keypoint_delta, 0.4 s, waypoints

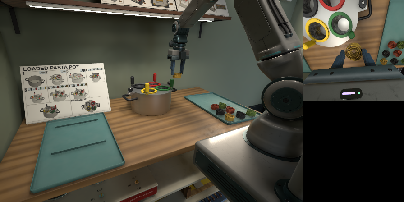R 147 184 878, 1 100 0, 89 0 45, 49. Base. Camera 1308, 1 38 93, 100 -2 0

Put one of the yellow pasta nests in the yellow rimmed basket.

R363534490515499493483500507 B500500500
